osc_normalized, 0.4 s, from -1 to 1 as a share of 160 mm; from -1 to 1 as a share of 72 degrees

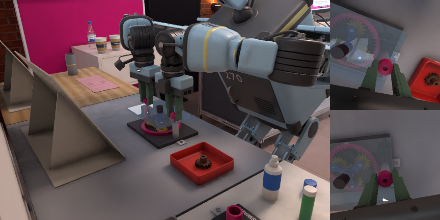R 497 -71 85, 0 0 -100, 15 -99 0, 26. L 495 93 86, 0 0 -100, -15 99 0, 25. Base. Camera 912 724 413, -48 -79 -38, -84 54 -4

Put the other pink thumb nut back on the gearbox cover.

[0.001, -0.007, -0.001, 0.003, -0.002, -0.673, 0.75, -0.004, -0.011, 0.002, 0.001, -0.001, -0.673, 0.76, 0.000, 0.000, 0.000]
